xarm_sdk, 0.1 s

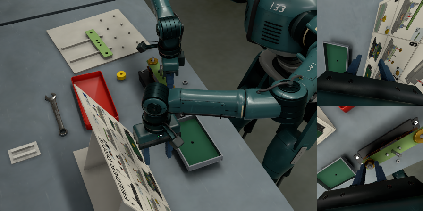R 403 -60 116, -1 0 -100, -39 -92 0, 26. L 584 222 151, 0 -1 -100, 100 -8 0, 50. Base. Camera 933 973 1128, -31 -65 -69, -90 44 -2
right.set_servo_cartesian([402.7, -60.0, 116.4, -180.0, 0.4, -22.8])
right.set_gripper_position(202)
left.set_servo_cartesian([584.1, 221.9, 151.1, -179.8, 0.6, 85.2])
left.set_gripper_position(388)
base.move(0.0, 0.0, 0.0)

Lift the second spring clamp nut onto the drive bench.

right.set_servo_cartesian([403.5, -59.7, 116.7, -180.4, 0.5, -52.9])
right.set_gripper_position(198)
left.set_servo_cartesian([584.2, 222.2, 151.0, -179.8, 0.6, 85.2])
base.move(-0.1, 0.0, 0.0)
